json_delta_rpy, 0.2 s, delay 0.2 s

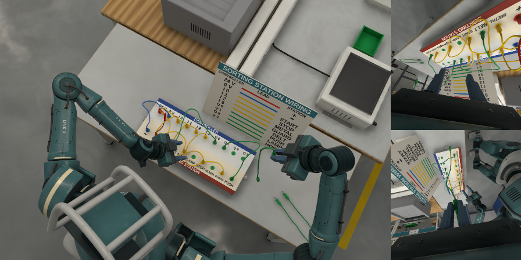R 428 -275 542, 0 50 -87, -100 0 0, 10. L 367 14 222, 43 -44 -79, 71 71 0, 49. Base. Camera 127 -173 1511, 25 13 -96, 49 -87 1

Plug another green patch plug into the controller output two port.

{"right": {"position": {"x": 10.2, "y": 27.7, "z": -0.1}, "grip": 0.00}}
